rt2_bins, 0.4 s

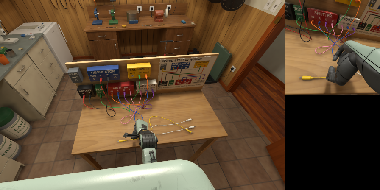R 29 462 64, -37 13 -92, 32 95 0, 11, tips 23 35 129, 23 78 130, 8 52 89, -13 49 80. Base. Head 83 48. Camera 39 78 847, 8 66 -74, 99 -12 0

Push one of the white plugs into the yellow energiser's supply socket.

0 167 134 134 128 130 76 230 128 128 128 128 128 128 128 128 128 128 128 128 128 128 128 128 128
